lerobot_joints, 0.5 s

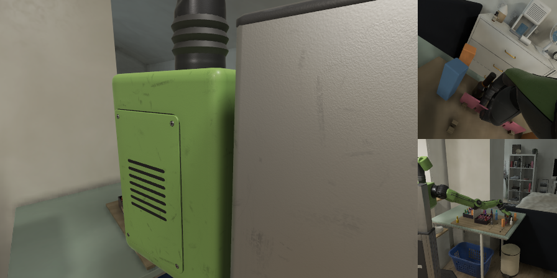R joints 40 48 34 -72 75, 440 -718 858, 3 -1 -100, -27 -96 0, 6, tips 15 36 124, 24 57 125, 6 56 125, -10 40 66. Torso joints 704. Base. Camera -127 218 1310, 59 -78 -22, -80 -60 0
{"j1.pos": 40.0, "j2.pos": 48.4, "j3.pos": 34.4, "j4.pos": -72.5, "j5.pos": 74.7, "grip.pos": 6, "thumb_x.pos": 15.3, "thumb_y.pos": 36.3, "thumb_z.pos": 124.3, "index_x.pos": 23.7, "index_y.pos": 57.4, "index_z.pos": 125.5, "middle_x.pos": 6.2, "middle_y.pos": 56.5, "middle_z.pos": 125.3, "ring_x.pos": -9.8, "ring_y.pos": 40.4, "ring_z.pos": 66.3, "t1.pos": 703.7, "forward.pos": 0.0, "left.pos": 0.0, "turn_left.pos": 0.0}

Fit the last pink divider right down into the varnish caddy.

{"j1.pos": 40.0, "j2.pos": 48.4, "j3.pos": 34.3, "j4.pos": -72.5, "j5.pos": 74.7, "grip.pos": 0, "thumb_x.pos": 15.7, "thumb_y.pos": 45.3, "thumb_z.pos": 121.9, "index_x.pos": 23.0, "index_y.pos": 50.0, "index_z.pos": 124.6, "middle_x.pos": 6.3, "middle_y.pos": 51.0, "middle_z.pos": 124.0, "ring_x.pos": -9.8, "ring_y.pos": 40.4, "ring_z.pos": 64.3, "t1.pos": 703.7, "forward.pos": 0.0, "left.pos": 0.0, "turn_left.pos": 0.0}
